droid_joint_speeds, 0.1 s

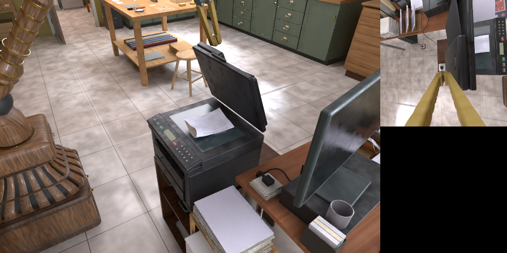R joints 23 36 59 -2 68 63, 1023 -439 1169, 26 -15 -95, -96 -10 -25, 0. Camera 311 -1480 1585, 38 71 -59, 87 -49 -3

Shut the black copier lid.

[0.30, 0.21, -0.38, 0.55, 0.29, -0.40, 1.00]
